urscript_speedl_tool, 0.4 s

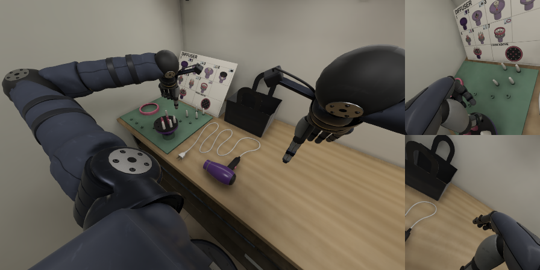R 241 260 227, 0 100 0, 76 0 65, 96, tips 15 -12 123, 21 106 124, 4 106 125, -13 107 122, -28 104 102. L -120 326 532, -1 100 -1, 27 -1 -96, 8, tips 15 -31 124, 15 -63 126, 6 -44 74, -10 -40 66, -22 -39 59. Base. Head 49 44. Camera 495, 0 70 71, 100 0 0

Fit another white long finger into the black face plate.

speedl(in_tool([0.000, 0.000, 0.000, 0.00, 0.00, 0.00]), a=5) # right
rq_move(0) # right
set_thumb([0.000, 0.000, 0.000]) # right
set_index([0.000, 0.000, 0.000]) # right
set_middle([0.000, 0.000, 0.000]) # right
set_ring([0.000, 0.000, 0.000]) # right
set_little([0.000, 0.000, 0.000]) # right
speedl(in_tool([0.068, -0.121, 0.008, 0.01, 0.01, 0.27]), a=5) # left
rq_move(234) # left
set_thumb([0.000, 0.000, 0.000]) # left
set_index([0.000, 0.000, 0.000]) # left
set_middle([0.000, 0.000, 0.000]) # left
set_ring([0.000, 0.000, 0.000]) # left
set_little([0.000, 0.000, 0.000]) # left
set_base([0.000, 0.000, 0.000])
set_head([0.00, 0.00])
